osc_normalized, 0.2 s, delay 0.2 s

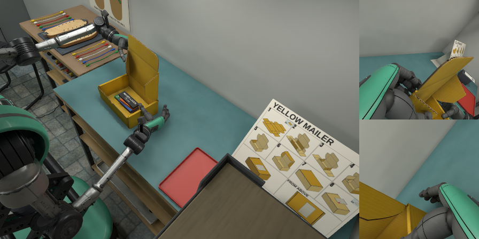R 555 -146 63, 54 84 -10, 82 -55 -17, 96, tips 28 -11 123, 21 104 125, 4 106 125, -13 107 122, -28 104 102. L 605 42 195, -45 -82 -35, -88 46 6, 36, tips 15 -13 124, 21 -65 125, 4 -63 125, -13 -60 122, -27 -61 109. Base. Camera 73 -651 826, 52 38 -76, 68 -73 10

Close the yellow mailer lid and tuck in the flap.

[0.000, 0.000, 0.000, 0.000, 0.000, 0.000, -1.00, 0.000, 0.000, 0.000, 0.000, 0.000, 0.000, 0.000, 0.000, 0.000, 0.000, 0.000, 0.000, 0.000, 0.000, 0.000, -0.007, 0.000, 0.001, 0.000, 0.000, 0.000, 0.75, 0.001, -0.029, -0.002, 0.000, 0.016, -0.002, -0.001, 0.021, -0.005, 0.006, 0.001, -0.005, 0.000, 0.010, 0.000, 0.000, 0.000, 0.000]
